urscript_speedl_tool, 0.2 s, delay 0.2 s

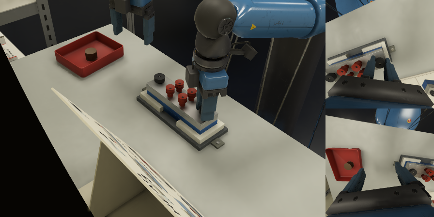R -73 482 822, 0 100 0, 86 0 -51, 85. L 99 536 590, 0 100 -1, 18 -1 -98, 27. Base. Camera 608, 1 67 74, 100 -1 0

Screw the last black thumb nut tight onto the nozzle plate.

speedl(in_tool([0.000, 0.000, 0.000, 0.00, 0.00, 0.00]), a=5) # right
rq_move(25) # right
speedl(in_tool([0.000, 0.000, 0.000, 0.00, -0.01, 1.47]), a=5) # left
rq_move(193) # left
set_base([0.000, 0.000, 0.00])
